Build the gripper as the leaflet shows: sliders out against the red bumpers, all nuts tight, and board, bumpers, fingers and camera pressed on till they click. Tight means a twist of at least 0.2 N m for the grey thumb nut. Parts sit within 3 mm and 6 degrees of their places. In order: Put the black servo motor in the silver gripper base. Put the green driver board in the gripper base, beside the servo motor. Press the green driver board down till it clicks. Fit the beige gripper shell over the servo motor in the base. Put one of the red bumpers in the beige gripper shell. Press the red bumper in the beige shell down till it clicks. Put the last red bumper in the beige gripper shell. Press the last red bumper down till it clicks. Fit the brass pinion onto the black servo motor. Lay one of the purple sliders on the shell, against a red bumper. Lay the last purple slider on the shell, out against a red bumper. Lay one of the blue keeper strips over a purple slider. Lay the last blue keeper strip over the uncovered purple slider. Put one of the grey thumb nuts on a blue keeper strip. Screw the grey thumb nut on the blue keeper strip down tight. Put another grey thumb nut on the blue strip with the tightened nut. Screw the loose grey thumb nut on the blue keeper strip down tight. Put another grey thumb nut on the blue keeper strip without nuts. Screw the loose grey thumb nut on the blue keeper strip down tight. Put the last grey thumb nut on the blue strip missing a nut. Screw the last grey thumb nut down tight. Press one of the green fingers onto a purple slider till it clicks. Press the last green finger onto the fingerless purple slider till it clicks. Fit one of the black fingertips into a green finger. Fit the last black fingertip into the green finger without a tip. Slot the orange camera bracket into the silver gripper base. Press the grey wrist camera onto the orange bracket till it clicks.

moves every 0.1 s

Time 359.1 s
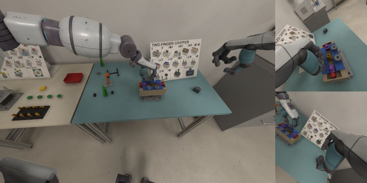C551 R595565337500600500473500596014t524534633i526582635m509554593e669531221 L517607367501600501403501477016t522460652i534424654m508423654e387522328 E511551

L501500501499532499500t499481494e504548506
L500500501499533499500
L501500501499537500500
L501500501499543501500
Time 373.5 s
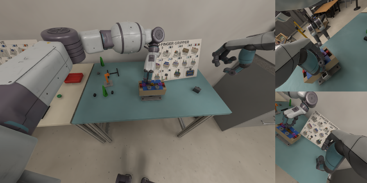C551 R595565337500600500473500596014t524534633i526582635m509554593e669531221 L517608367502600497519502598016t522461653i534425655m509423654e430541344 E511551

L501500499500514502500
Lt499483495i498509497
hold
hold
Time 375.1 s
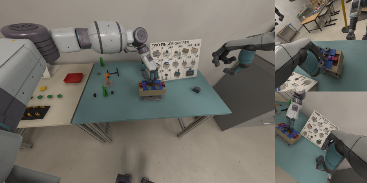C551 R595565337500600500473500596014t524534633i526582635m509554593e670531221 L517607367500600499421501561023t521465652i534421654m508420653e405538338 E511551

L499499499501448498500i500501500e451482479
L500499499501455497500i500498500m500499501
L500498499501462497500t500500501i500497500e473475485
L500500499500467498500t500501501m500498501
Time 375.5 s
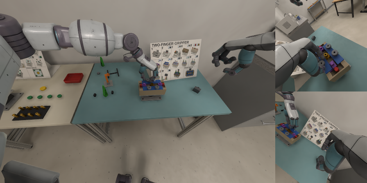C551 R595565338500600500473500596014t524534633i526582635m509554593e670531221 L517607367502600499400502506025t522465653i534419654m508420654e390530331 E511551

L500500500501469499500
L499501499501470500500e495468493
L499500499501472500500
L500500499501473500500e497493497
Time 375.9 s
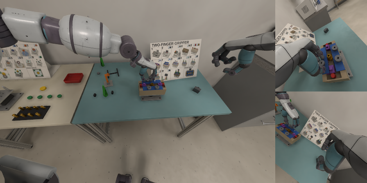C551 R595565338500600500473500596014t524534633i526582635m509554593e669531221 L517607367502600500406501465027t522466653i534419654m508418654e388518328 E511551

L501500499501474500500e493516499
L500501499501471500500e494531501
L500501500501466500500e497543503
L501500501502461500500e504551506
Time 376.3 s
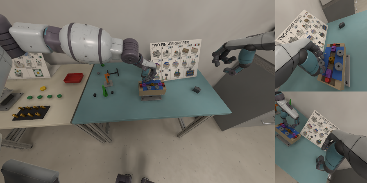C551 R595565338500600500473500596014t524534633i526582635m509554593e670531221 L517607366502600500429501429027t522466653i534419654m508418654e386528328 E511551

L501501500502456500500e517546511
L501501500501452500500
L501500501501456501500
L501500501502473502500
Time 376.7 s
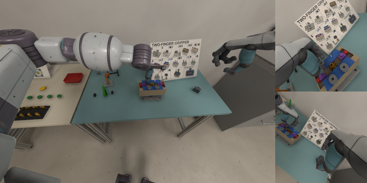C551 R595564337500600500473500596014t524534633i526582635m509554593e669531221 L517607366502600500482501402027t522466653i534419654m508418654e394541333 E511551

L500500500502489502500
hold
hold
L500501500500501501500t500499500i500499500
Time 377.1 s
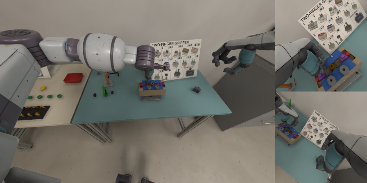C551 R595564337500600500473500596014t524534633i526582635m509554593e670531221 L517607366501600502486502401027t522466653i534419654m508418654e398542335 E511551

Lt500496500i500503500m501504500
L501500500500501500500t500495500
L500500500500505500500t500495500m500505500
L499500500500521500500t500501500i500504500m499500500e480495491
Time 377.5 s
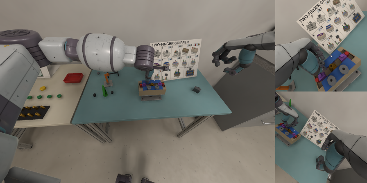C551 R595565337500600500473500596014t524534633i526582635m509554593e669531221 L517608366500600501480501402021t522463654i534421654m509421655e397541334 E511551

L498500500499539500500m500499500
L498500500499546500500i500504501e465490482
L498501500499545499500t500499500i500499500m501500500e475476486
L499500500499542499500t500491498i499503499m500505499e487458491
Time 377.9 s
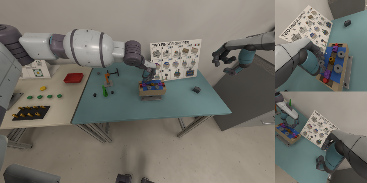C551 R595565337500600500473500596014t524534633i526582635m509554593e670531221 L517608366500600501428501431021t522463653i534423655m509420655e387536329 E511551

L499500501499537499500t501481495i498508497m499510497e496457495
L500498501499532499500t502473491i498513496m499514495
L499499501499529499500
L499499501499529499500t502474491i498512496
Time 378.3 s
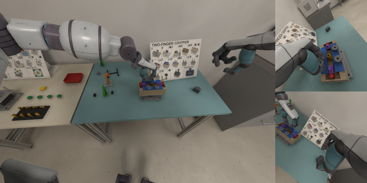C551 R595565337500600500473500596014t524534633i526582635m509554593e669531221 L516608367501600501405501469016t522460653i534425654m509422655e385525328 E511551

L500499501499530499500m499513494
L501499501498531499500
L501499501498531499500
L501499501499533500500
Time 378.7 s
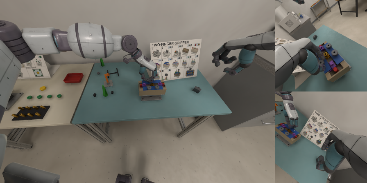C551 R595565337500600500473500596014t524534633i526582635m509554593e670531221 L517608367503600499401503511016t522460653i534424654m508423654e388534330 E511551

L501499501500540500500
L502499501499546500500e539518518
L502499501499552501500
L502499500499556501500e558507522
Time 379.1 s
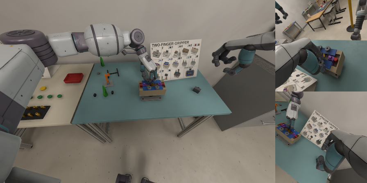C551 R595565338501600500473500596014t524534633i526582635m509554593e670531221 L517608367503600499428503570016t524460653i534424654m508423654e401542336 E511551

L502499500500559501500
L502499500500560502500t498474491i498513496m501511496e565498518
L502499499500560502500
L502499499500559503500e558481510
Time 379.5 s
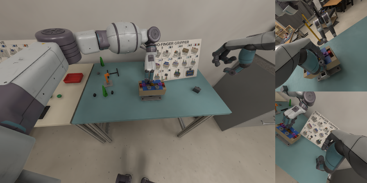C551 R595565337500600500473500596014t524534633i526582635m509554593e669531221 L517608367503600497502503600015t528459653i534423655m508425654e423543343 E511551

L501500498500544503500t494475491m500509496e542476506
L500499499501522503500
Lt489476491i497515495
hold
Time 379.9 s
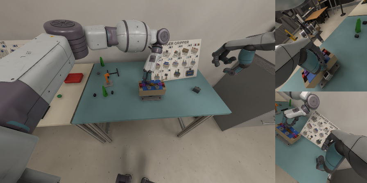C551 R595565337500600500473500596014t524534633i526582635m509554593e669531221 L518608367501600497530502595014t530459653i534423655m508426653e434537344 E511551

Lt488476490i498514495m500507497
Lt495485495i499509497m500504498
L499499499500500501500t498496499i500502499m500501499
Lt500501500i500499500m500499500
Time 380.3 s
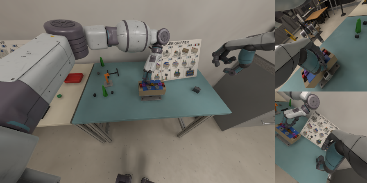C551 R595565337500600500473500596014t524534633i526582635m509554593e669531221 L518608367500600497530502595015t531460653i534423655m508426653e434537344 E511551

hold
L499500500500499501500t499501500i499499500m500499500
L499500500m500498500
L499500500500493500500t499503500i500496500m500496500
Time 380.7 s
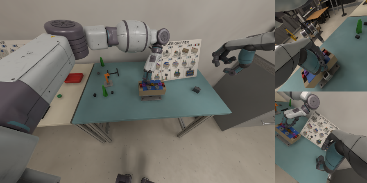C551 R595565338500600500473500596014t524534633i526582635m509554593e669531221 L517608367500600497528503596019t531462653i533421655m508424653e434537345 E511551

L499499500501474500500t499504500i500496500m501494500e479501498
L499499500501455500500e460502494
L498498500500444500500t499501500m500499500e449501491
L497498500500441499500t496500500m500500501
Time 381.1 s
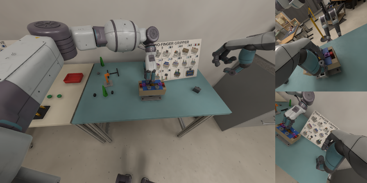C551 R595565337500600501473500596014t524534633i526582635m509554593e670531221 L517608367499600498467502595026t530465653i534418655m508420654e422538343 E511551

L498498500500440499500t494500500m500500501e436497482
L498499500500441498500t494501500m501499501
L499499499501445498500t495501500i500501500e445487479
L499501499501449498500
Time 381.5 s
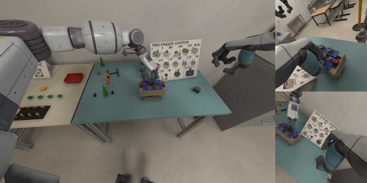C551 R595565338500600500473500596014t524534633i526582635m509554593e670531221 L517608367500600499410500543027t523466653i534418655m509419655e399535335 E511551

L500499499501466497500m500499500e471483486
L500499499500484497500t499500500
hold
hold
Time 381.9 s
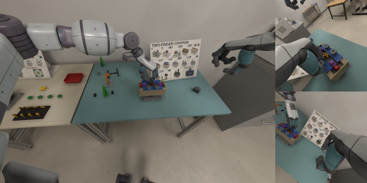C551 R595565338500600500473500596014t524534633i526582635m509554593e669531221 L517608367502600499402502522027t522466653i534419655m509418655e392530332 E511551

hold
L500500500500501500500t500497500i500504500m500503500
Lt500495500i500506500m500505500
L500500500500501500500t500495500i500506500m500505500
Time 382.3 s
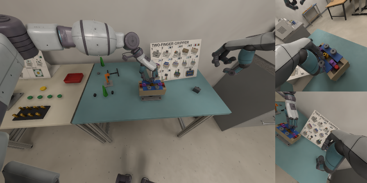C551 R595565338500600500473500596014t524534633i526582635m509554593e670531221 L517608367502600499403502523021t522463653i534423655m509421655e392531332 E511551

L500501500500504500500t499500500i500506500m500505500
L500501501500519500500t500495499i500503499m500503499
L500501501500536500500t501485496i499507498m500507497e527517513
L500502501500548500500t502475492i498511496m499511495
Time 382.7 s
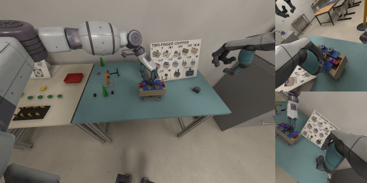C551 R595565338500600500473500596014t524534633i526582635m509554593e670531221 L517608368503600499415503553017t523461653i534424655m509424654e397535334 E511551

L501501501500555501500t502474491i498513495m499512495e553511520
L501501500500559501500t499476491i497514495
L502501500499560502500t495477492m501510496e566501518
L501501499499560502500i497515494m501508496e563496514
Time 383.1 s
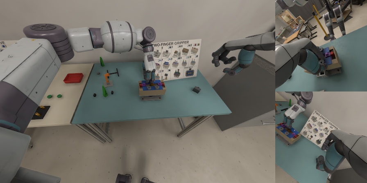C551 R595565338500600500473500596014t524534633i526582635m509554593e669531221 L517608367503600498479503598013t532459653i533423655m508427653e417539342 E511551

L500501499500561502500t489478492
L500501500500547502500t487478492m500507497e542494506
L500500500500524503500t485478491i498514495
L500500501501507502500
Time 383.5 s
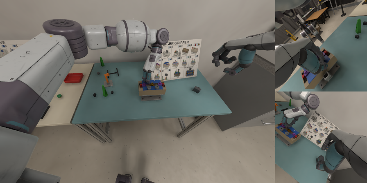C551 R595565337500600500473500596014t524534633i526582635m509554593e669531221 L517608367500600497530503595011t533457652i533426654m508426654e433537345 E511551

Lt482480492
Lt483480492i499511496m501510495
Lt490487496i499507498m501508497
Lt497496499i500501500m500503499
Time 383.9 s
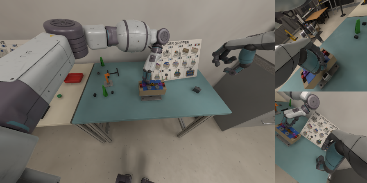C551 R595565337500600500473500596014t524534633i526582635m509554593e670531221 L517608367500600497530503595011t532457652i534427654m508424654e434537345 E511551

L502500499t501500500i499499500m499500500
Lt500501500i499499500
Li499499500m500499500
Lt498501500i500499500m500499500
Lt498503500i500497500m500496500
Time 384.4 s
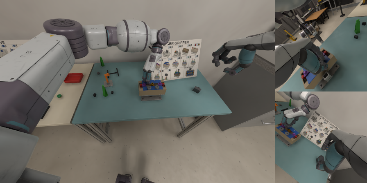C551 R595565337500600500473500596014t524534633i526582635m509554593e670531221 L517608367500600497531503595015t534459652i533424654m507423654e434537344 E511551

Lt497504500i500496500m500495500
Lt497504500i500496500m500496500
Lt498503499m500499500
Li500500499
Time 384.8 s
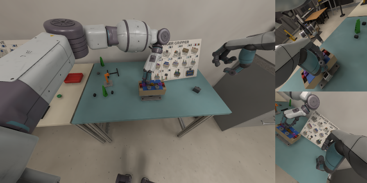C551 R595565337500600500473500596014t524534633i526582635m509554593e669531221 L517608367500600497531502595023t531463652i533420654m507419654e434537345 E511551

Lt500499500i500501500
Lt497500501i500499500m501500500
Lt494501501m501499500
Lt494502501
Li500498500
L497492502500498500500t497506501i500495501m501495501
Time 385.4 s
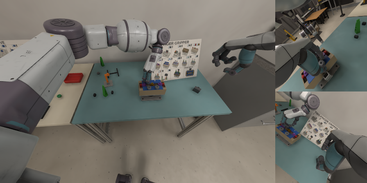C551 R595565337500600500473500596014t524534633i526582635m509554593e669531221 L517608367500600498531502595026t525465653i533419654m508418654e434536345 E511551

L493480503500496500500t497506500i500494500
L482476508500491500500i500495500m501495500
L468483514500486500500t498503500m500498500e468491495
L458492519500482500500e460495493
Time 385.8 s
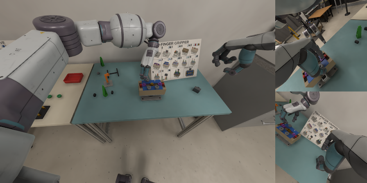C551 R595565337500600500473500596014t524534633i526582635m509554593e669531221 L510601370500600498520502598037t522470653i533413654m509413654e426534344 E511551

L455496521500480500500t499501500e458496491
L455499521499480500500e459501490
L456499521500481500500e461500489
L457501520500481500500e464503489
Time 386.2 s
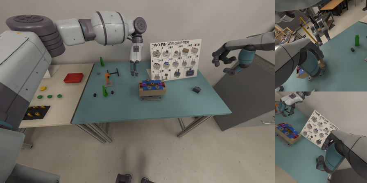C551 R595565337500600500473500596014t524534633i526582635m509554593e670531221 L492600378500600497492503600038t522471653i533413654m509413655e410533339 E511551

L457502520500481500500e465503488
L456503520500481500500e467503488
L456504520500481500500e468503487
L457503521500481500500e470503486
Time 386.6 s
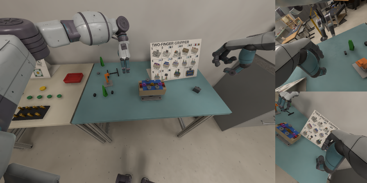C551 R595565337500600501473500596014t524534633i526582635m509554593e670531221 L475600386501600497466503594038t522471653i533413654m509413655e397534334 E511551

L457505520500481500500e472503486
L457506520501481500500e473503486
L457506520501481500500e474503485
L456507520500481500500e478504488
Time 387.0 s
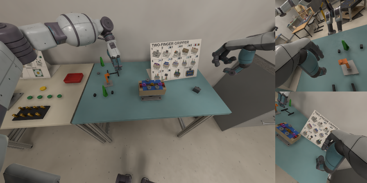C551 R595565338500600500473500596014t524534633i526582635m509554593e669531221 L457603395502600498442502581038t522471653i533413654m509413655e386536329 E511551

L456507520500481500500e480504489
L457508520501481500500e480505488
L458508520501481500500e482504488
L458510520501481500500e484505489
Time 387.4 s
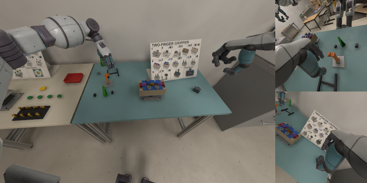C551 R595565338500600500473500596014t524534633i526582635m509554593e670531221 L439606403502600498422503563038t522471653i533413654m509413655e379538324 E511551

L458511520501481500500e486506491
L458514519501481500500e487506492
L458514519501481500500
L460517519501481501500
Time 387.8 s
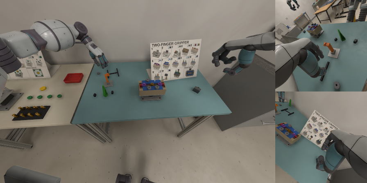C551 R595565338500600501473500596014t524534633i526582635m509554593e670531221 L422611410503600499408503540038t522471653i533413654m509413655e374540321 E511551

L461520518501481501500
L469524515501483500500
L477526511501485500500e494509495
L488521506501490500500
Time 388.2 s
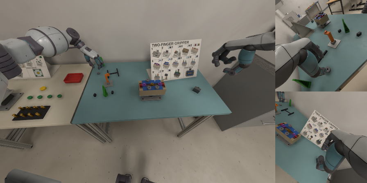C551 R595565338500600500473500596014t524534633i526582635m509554593e670531221 L409620416503600499401503516038t522471653i533413654m509413655e372545319 E511551

L495510503501495500500
L500502500
hold
hold
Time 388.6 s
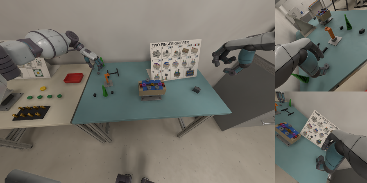C551 R595565338500600500473500596014t524534633i526582635m509554593e669531221 L407623417503600500401503512038t522471653i533413654m509413655e371546318 E511551

L501511500
L502521500
L502527499
L501522500
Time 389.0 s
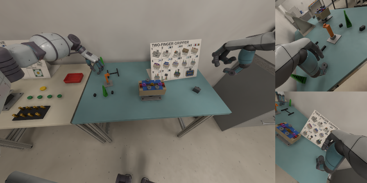C551 R595565337500600500473500596014t524534633i526582635m509554593e670531221 L408629417503600500401503512038t522471653i533413654m509413655e372549318 E511551

L500518500
L501513500
L501507500
hold
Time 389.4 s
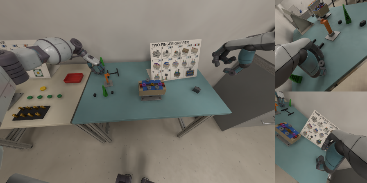C551 R595565338500600500473500596014t524534633i526582635m509554593e670531221 L408635417503600500401503512038t522471653i533413654m509413655e373552319 E511551

hold
hold
Lt500497500i500502501m500504500
Lt500495500i500503501m500505500
Li500504500m500505500
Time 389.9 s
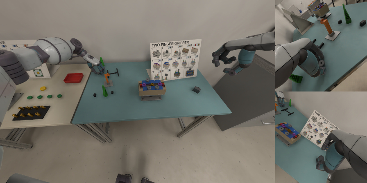C551 R595565338500600500473500596014t524534633i526582635m509554593e670531221 L408635417503600500401502512032t522468653i533415655m509417655e373552319 E511551

Lt500496500i500506500m500506500
Lt500496500i500506500m500505500
Li500505500m500506500
Lt499497500i500506500m500506500
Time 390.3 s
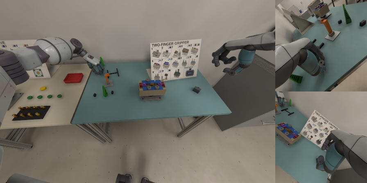C551 R595565338500600500473500596014t524534633i526582635m509554593e669531221 L408635417503600500401502512022t522464653i533421655m509423655e373552319 E511551

Lt499496500i500506500m500506500
Lt499501500i500506500m500500499
Lt500497499i500502499m500502499
Lt501491498i500503499m500504498
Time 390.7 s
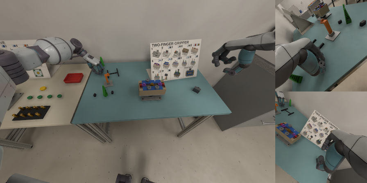C551 R595565338500600500473500596014t524534633i526582635m509554593e669531221 L408635417503600500401502512020t521465653i534425655m509425655e373552319 E511551

Lt502488497i499503498m500506498
L500499500
L500497500t501489497i499505498m499506498
L500493500
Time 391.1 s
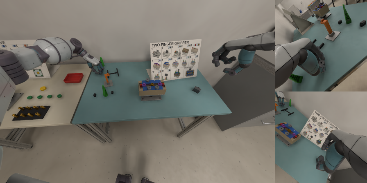C551 R595565338500600500473500596014t524534633i526582635m509554593e669531221 L408634417502600500401502512018t522463653i534424655m509425655e373552319 E511551

L500489500t500490498e498491499
L500484500
L500480500
L500483500
